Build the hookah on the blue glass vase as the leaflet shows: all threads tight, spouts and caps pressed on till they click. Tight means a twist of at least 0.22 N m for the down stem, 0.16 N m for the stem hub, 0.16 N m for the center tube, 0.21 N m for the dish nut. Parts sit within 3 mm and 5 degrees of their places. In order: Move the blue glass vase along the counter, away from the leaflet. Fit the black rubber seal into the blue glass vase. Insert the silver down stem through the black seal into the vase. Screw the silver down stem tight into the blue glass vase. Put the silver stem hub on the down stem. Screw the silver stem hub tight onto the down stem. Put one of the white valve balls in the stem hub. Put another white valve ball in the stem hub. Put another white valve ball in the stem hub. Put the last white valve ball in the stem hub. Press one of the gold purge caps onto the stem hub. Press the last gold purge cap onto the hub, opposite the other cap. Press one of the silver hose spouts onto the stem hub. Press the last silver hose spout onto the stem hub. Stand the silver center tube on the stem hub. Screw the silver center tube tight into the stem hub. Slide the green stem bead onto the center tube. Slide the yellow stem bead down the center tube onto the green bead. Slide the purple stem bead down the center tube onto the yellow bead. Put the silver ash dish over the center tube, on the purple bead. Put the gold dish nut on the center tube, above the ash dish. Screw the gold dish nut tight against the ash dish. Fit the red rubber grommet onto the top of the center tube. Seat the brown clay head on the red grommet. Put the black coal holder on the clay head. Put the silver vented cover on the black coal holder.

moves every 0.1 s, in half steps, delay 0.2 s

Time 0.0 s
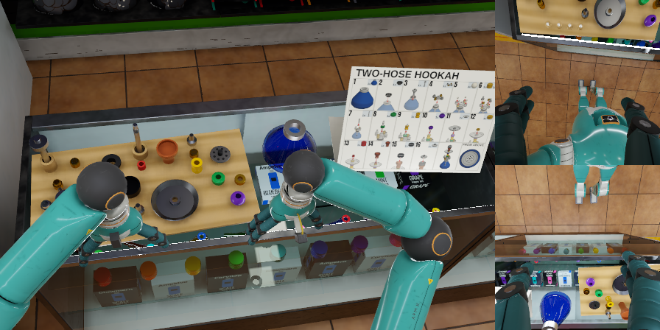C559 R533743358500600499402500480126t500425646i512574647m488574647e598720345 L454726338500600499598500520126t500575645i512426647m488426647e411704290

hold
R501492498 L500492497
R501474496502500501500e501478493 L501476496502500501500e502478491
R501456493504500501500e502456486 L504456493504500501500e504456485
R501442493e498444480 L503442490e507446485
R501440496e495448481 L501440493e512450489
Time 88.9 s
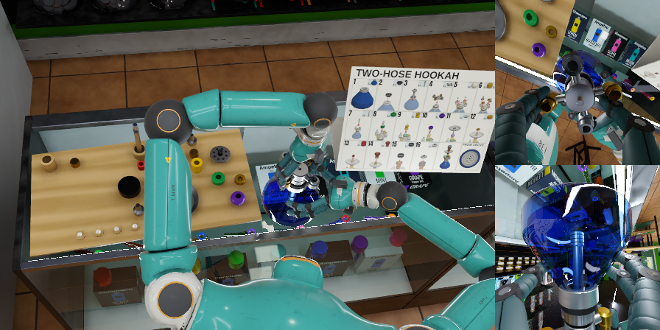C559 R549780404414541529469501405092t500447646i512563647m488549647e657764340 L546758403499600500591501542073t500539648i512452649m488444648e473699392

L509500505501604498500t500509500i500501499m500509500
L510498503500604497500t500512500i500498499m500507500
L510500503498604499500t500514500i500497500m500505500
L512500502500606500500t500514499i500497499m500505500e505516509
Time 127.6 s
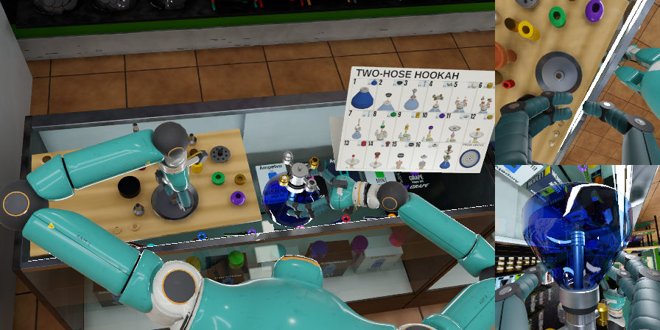C559 R549780404413541529469501405091t500448646i512563647m488549647e657764340 L471770389500600500552500414012t500515630i512486630m488486631e407715351

L403532476e487498396
L403534476
L405536476
L409542479
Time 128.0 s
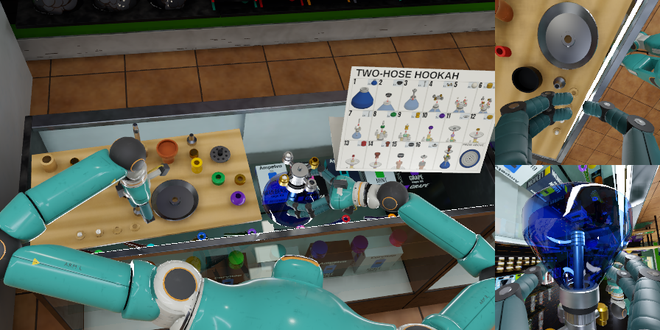C559 R549780404413541529469501405091t500448646i512563647m488549647e657764340 L450777384501600500552500414012t500515630i512486630m488486631e402714327

L412550484
L426554488
L450550492e502502486
L473534495e499506494
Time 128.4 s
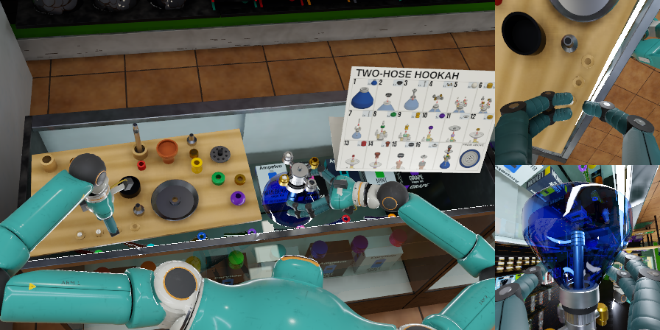C559 R549780404413541529469501405091t500448646i512563647m488549647e657764340 L430786379501600500552499414012t500515630i512486630m488486631e403713312

L490516500
hold
hold
hold
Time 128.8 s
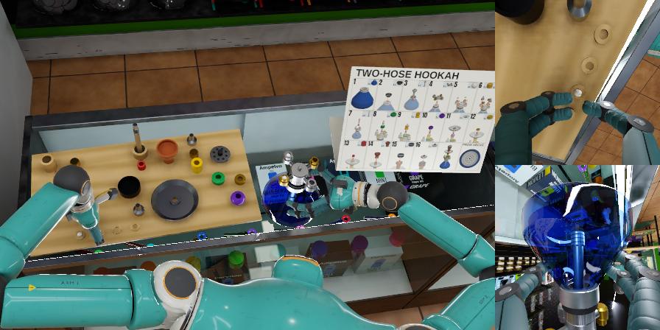C559 R549780404413541529469501405091t500448646i512563647m488549647e657764340 L422794378501600500552500414012t500515630i512486630m488486631e403713310

L503512503
L503526503499500502500
L503526503
L502520501
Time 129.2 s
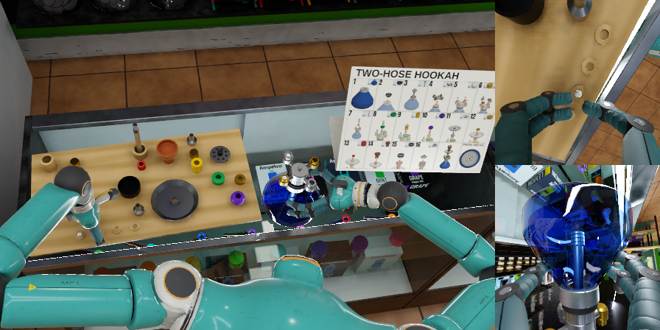C559 R549780404414541529469501405091t500448646i512563647m488549647e657764340 L423795378500600500552500415012t500515630i512486630m488486631e403713310

hold
L499504502
hold
Lt500495500i500505500m500505500
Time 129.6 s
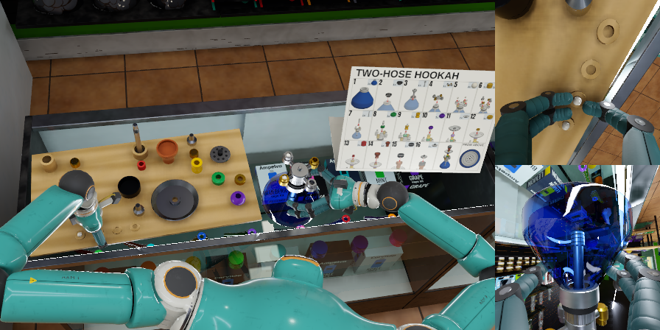C559 R549780404414541529469501405091t500448646i512563647m488549647e657764340 L423799378500600499552500415012t500515630i512486630m488486631e403713312

hold
Lt500495500i500505500m500505500
Lt500499500i500502500m500505500
Lt500501500i500500499m500505500
Lt500500499i500501499m500500499
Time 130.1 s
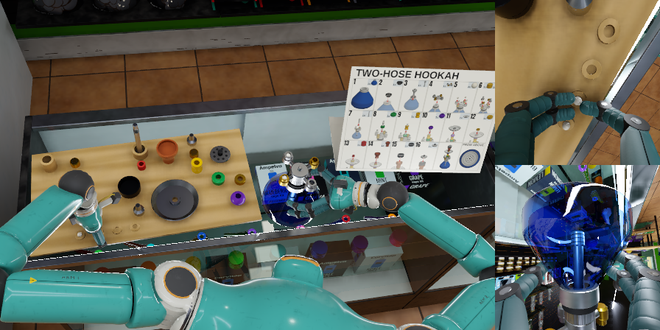C559 R549780404414541529469501405091t500448646i512563647m488549647e657764340 L423799378500600500552500415005t500511630i512489631m488490631e403713312

Lt500498499i500502499m500500499
Lt500498499
Li500503499
hold
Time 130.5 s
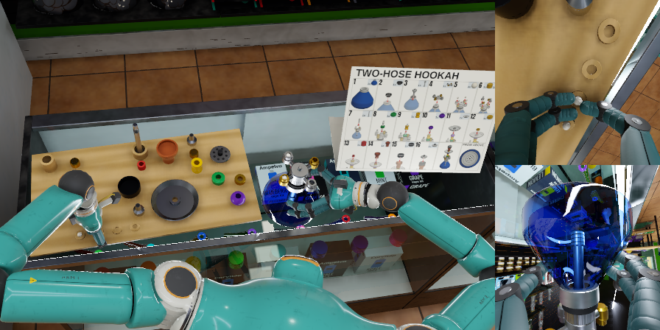C559 R549780404413541529469501405091t500448646i512563647m488549647e657764340 L423799378500600500552500415003t500512630i512489631m488493630e403713312

hold
L504478501
L513452503
L543440507
L572440513
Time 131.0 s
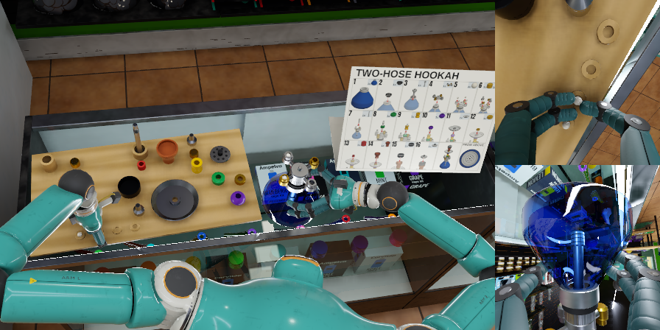C559 R549780404413541529469501405091t500448646i512563647m488549647e657764340 L423797378500600500552500415003t500511630i512489631m488493630e403713312

L591446518
L598454519e491512568
L601460522
L605464524
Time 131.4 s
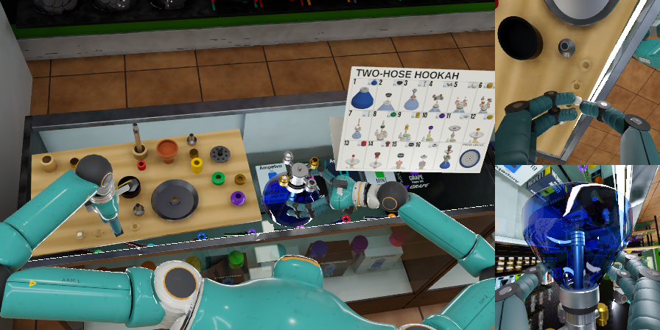C559 R549780404413541529469501405091t500448646i512563647m488549647e657764340 L437784380499600500552500414003t500511630i512489631m488493630e402713316

L605466524
L603466526
L603468526
L605468524
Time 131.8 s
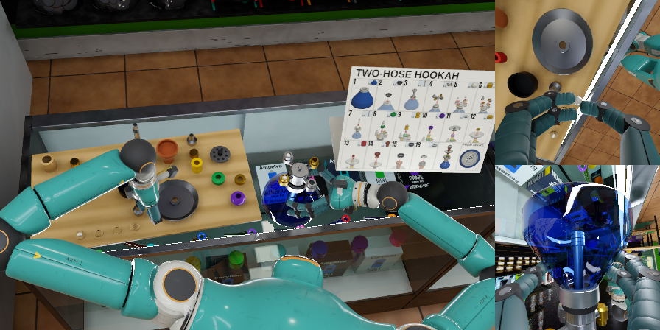C559 R549780404414541529469501405091t500448646i512563647m488549647e657764340 L459776385499600500552500414003t500511630i512489631m488493630e403715338

L604466522e559492611
L604466519e572488604
L605466514e578484594
L606466510e585486586
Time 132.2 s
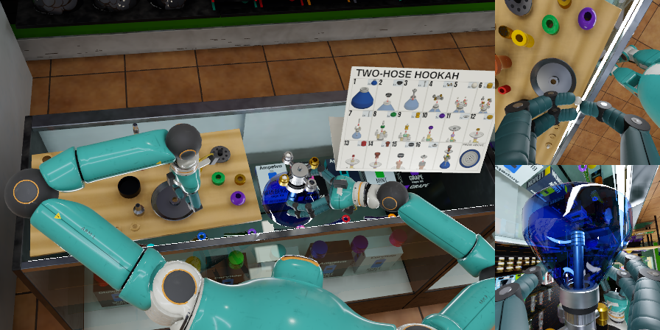C559 R549780404414541529469501405091t500448646i512563647m488549647e657764340 L482768390499600500552500414003t500511630i512489631m488493630e413715364

L606464507e592480574
L606466504
L606466504
L604466506
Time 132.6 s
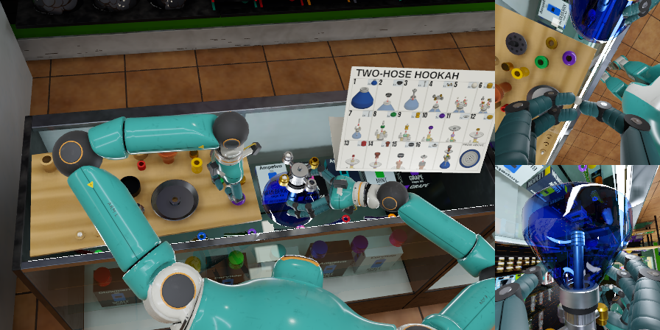C559 R549780404414541529469501405091t500448646i512563647m488549647e657764340 L505761392499600500552500415003t500511630i512489631m488493630e432711383

L604466506
L604468506e603476523
L606480507e604478516
L603494510e598490511
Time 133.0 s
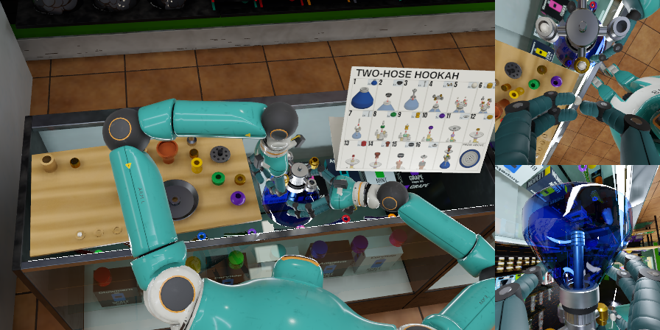C559 R549780404414541529469501405091t500448646i512563647m488549647e657764340 L528753393499600499552500415003t500511630i512489631m488493630e455707393

L578512510
L546526507
L519524505
L506508502
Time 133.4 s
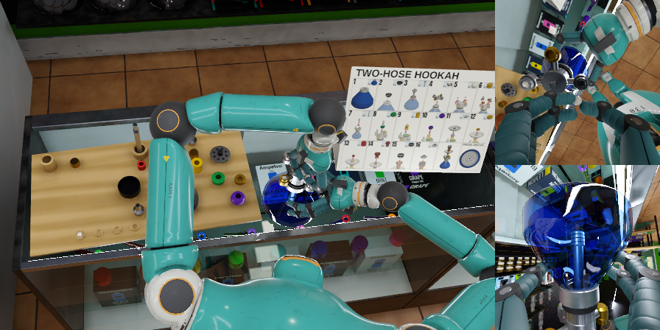C559 R549780404413541529469501405091t500448646i512563647m488549647e657764340 L549751394499600500552500414003t500511630i512489631m488493630e476704395

hold
hold
L497506503501500498500
L497512503
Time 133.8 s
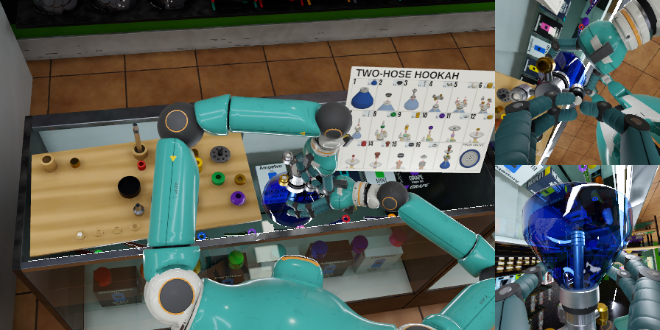C559 R549780404414541529469501405091t500448646i512563647m488549647e657764340 L552754394499600500552500414003t500511630i512489631m488493630e479706396

L497514503
L499512502
hold
hold
